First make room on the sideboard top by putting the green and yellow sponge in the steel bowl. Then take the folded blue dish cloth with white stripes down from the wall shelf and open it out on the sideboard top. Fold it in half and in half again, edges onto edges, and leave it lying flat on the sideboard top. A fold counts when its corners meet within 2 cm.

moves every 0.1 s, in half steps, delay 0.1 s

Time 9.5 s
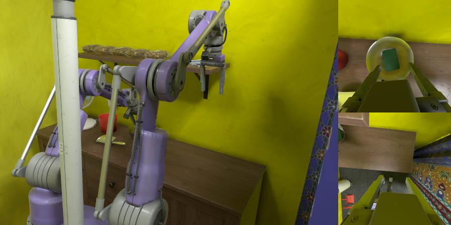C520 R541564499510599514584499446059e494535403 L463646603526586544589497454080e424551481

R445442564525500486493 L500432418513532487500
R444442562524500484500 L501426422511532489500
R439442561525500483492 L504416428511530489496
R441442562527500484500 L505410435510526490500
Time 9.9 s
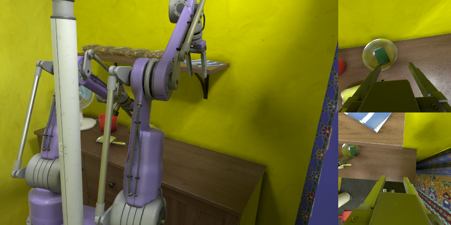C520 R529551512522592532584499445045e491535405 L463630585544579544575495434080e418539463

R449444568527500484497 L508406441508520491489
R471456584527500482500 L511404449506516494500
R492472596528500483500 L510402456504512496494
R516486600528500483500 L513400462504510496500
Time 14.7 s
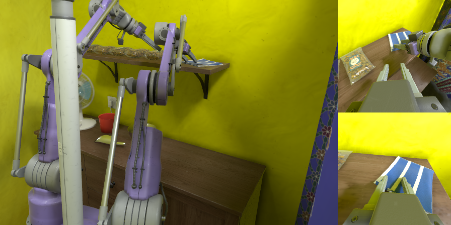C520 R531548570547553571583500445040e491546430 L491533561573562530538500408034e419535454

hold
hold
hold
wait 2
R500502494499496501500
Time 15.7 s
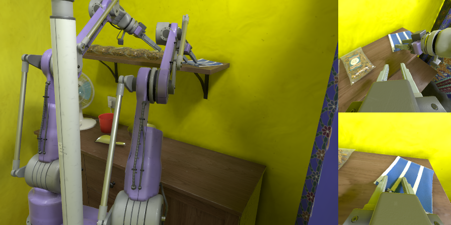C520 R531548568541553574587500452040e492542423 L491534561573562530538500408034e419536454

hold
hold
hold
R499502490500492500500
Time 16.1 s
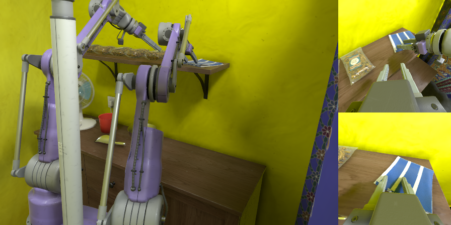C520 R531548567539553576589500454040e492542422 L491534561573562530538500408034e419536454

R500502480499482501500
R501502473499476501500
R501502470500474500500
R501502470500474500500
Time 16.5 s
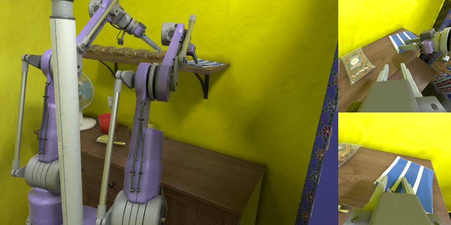C520 R531548562528553580594501467040e493538413 L491534561573562530538500408034e419536454

R500502472499474499500
R498502473499476499500
R500502475499478501500
R500502480499482501500
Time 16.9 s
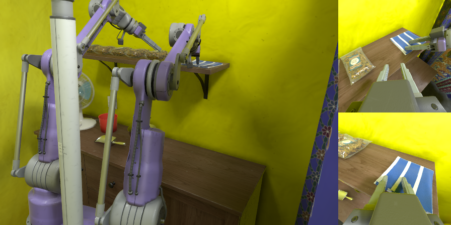C520 R531548556513552584599500485040e493536407 L491534561573562530538500408034e419536454

R500500486500486500500
R500496494
R499492499
R497480500497500500500
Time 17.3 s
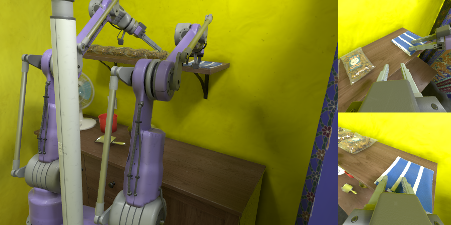C520 R531547554506552585600500493040e494535406 L491534561573562530538500408034e419536454

R493472501497502500497
R487480501493512501500
R482492501489520503500
R477498503486524503500
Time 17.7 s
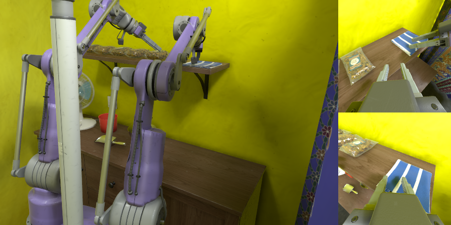C520 R529543554511556582599501487037e494536409 L491534561573562530538500408034e419536454

R476500504484526504496
R475502503484526504500
R477502500486524503500
R487500499493516501500
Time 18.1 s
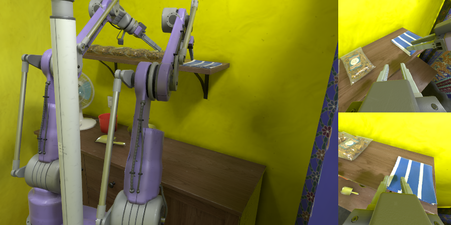C520 R523543555523565572595501469033e492540419 L491534561573562530538500408034e419536454

R497500500
R500500500500500500500
hold
hold
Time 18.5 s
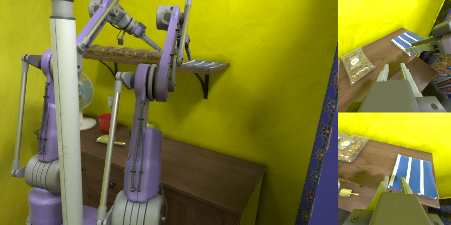C520 R522543554527567569593500464033e492541420 L491534561573562530538500408034e419536454

R500504503501500501500
R503508503501500504500
R504510504503498506500
R503508506503498506500
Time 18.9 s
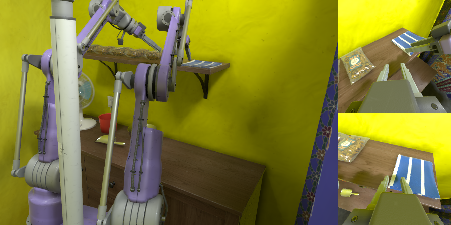C520 R522544555525567570593502464033e492540419 L491534561573562530538500408034e419536454

R501508504503500506500
R500508503503500506500
R501508501
R501508501
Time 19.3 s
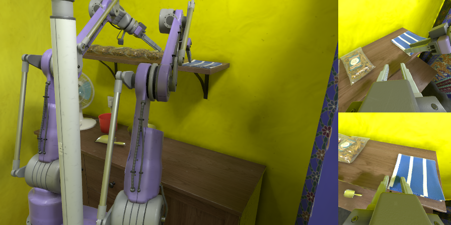C520 R523546556522566572593507465033e492540418 L491534561573562530538500408034e419536454

R501508501
R500508500
R500506500
R500506500
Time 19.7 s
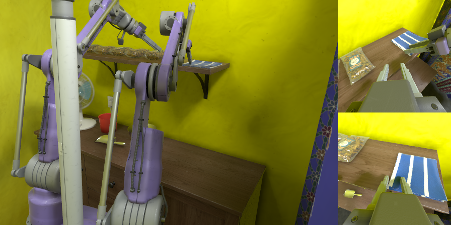C520 R523547556522566572593507465033e492539417 L491534561573562530538500408034e419536454

R500508500
R500508500
R500500500
hold
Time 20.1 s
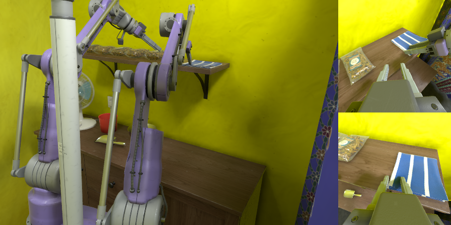C520 R523548556522566572594507465033e492539416 L491534561573562530538500408034e419535454

hold
hold
hold
hold
R504500499501500504491
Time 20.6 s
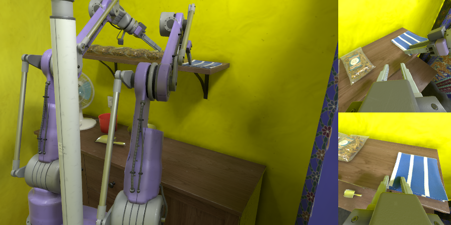C520 R523548556522566572593507465033e492539416 L491534561573562530538500408034e419536454

R507500499504500507500
R507502499503500506500
hold
hold
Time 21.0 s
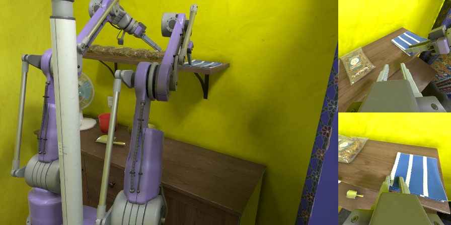C520 R524548556520565573593511465024e493539415 L491534561573562530538500408034e419536454

hold
hold
R503502500503500508495
R507502499506500517490
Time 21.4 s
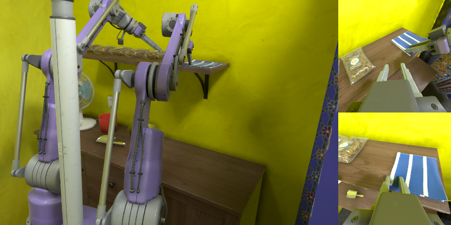C520 R524548556518565574593513465024e493539415 L491534561573562530538500408034e419536454

R511502497506500517490
R511504497504500513491
R510504499501500507493
R508504497 L504502499500498500500
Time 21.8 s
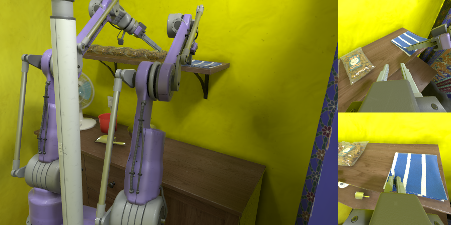C520 R526548555512564576591523466007e494538413 L491534561573562530538500408034e419536454

R507502499 L523508489499486504500
R506498500499498499500 L542514474496474507500
R511484497501496493500 L552516467496470507500
R518468496504492487500 L552518467497468508500
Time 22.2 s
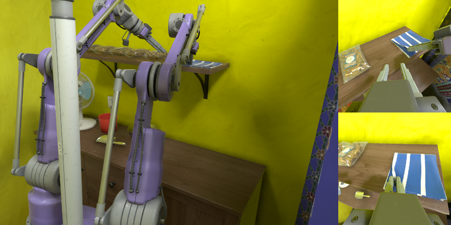C520 R528546554512564576592521468007e494538414 L499536556565565539552500415034e419534447

R524462496504490484500 L549518467497468508500
R533462498506490483500 L549516467497470506500
R542464500506490483500 L548516472497470506500
R547466501506490483500 L548516480496470507500
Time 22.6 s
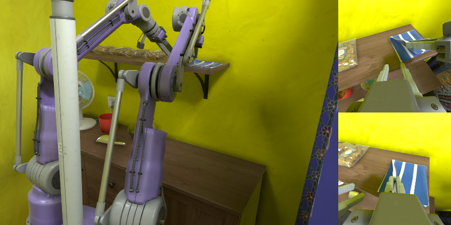C520 R534538554514559579596510475007e497540416 L510540549551569552570502429034e420533443

R551468503506490483500 L548518494497478506500
R547472504506490483500 L548518511500488503500
R530482504 L544518527
L537518531
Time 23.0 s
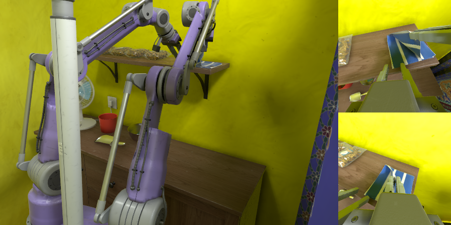C520 R544532554515555582598501482007e501543421 L520544551543571556578503437034e427535449

R499500501501500499500 L521510521
R497500500
L499500499
hold
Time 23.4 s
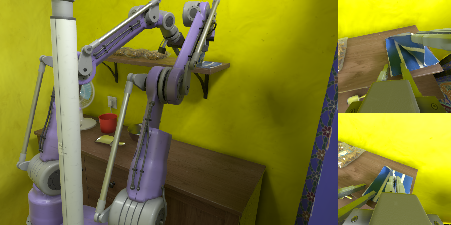C520 R544532554515554583598500482007e501542420 L523545553543571556578503437034e430537451

hold
hold
hold
L499498499
hold
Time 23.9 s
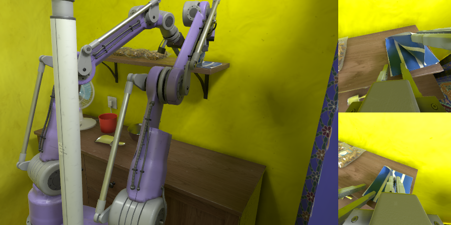C520 R544532554515554583598500482007e501542420 L523545554543571556578503437034e430537451

hold
hold
L500504500
L501508499
L503508500
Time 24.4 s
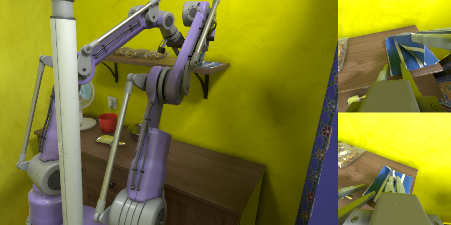C520 R544532554515554583598500482007e501542420 L523545553543571556578503437034e429536451

L501508501499500501500
L501510501
L500510500
L500508500
